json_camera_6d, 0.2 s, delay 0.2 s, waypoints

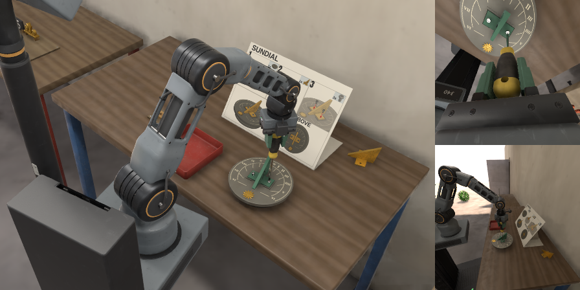R 169 -14 1392, -3 74 67, 98 -9 15, 31. Base. Camera 1982, 3 -74 -67
{"arm": {"position": [0.169, -0.014, 1.392], "rotation": [-0.174, -0.667, 0.725, 0.984, -0.095, 0.149], "gripper": 0.031}, "base": [0.000, 0.000, 0.000]}

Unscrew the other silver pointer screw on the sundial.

{"arm": {"position": [0.170, -0.015, 1.392], "rotation": [0.715, -0.454, 0.532, 0.699, 0.496, -0.515], "gripper": 0.001}, "base": [0.000, 0.000, 0.000]}
